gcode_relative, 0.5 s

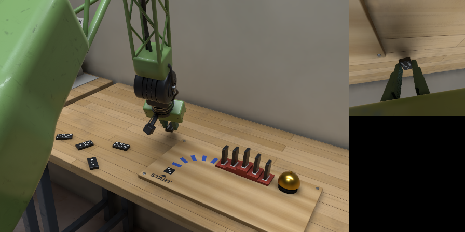R 915 -239 36, 55 -19 -82, 33 95 0, 23. Base. Camera -56 -223 579, 89 -2 -46, -1 -100 2

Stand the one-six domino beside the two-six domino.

G91 G1 X-0.1 Y-0.2 Z5.4 A0.0 B0.0 C0.0 S14.4
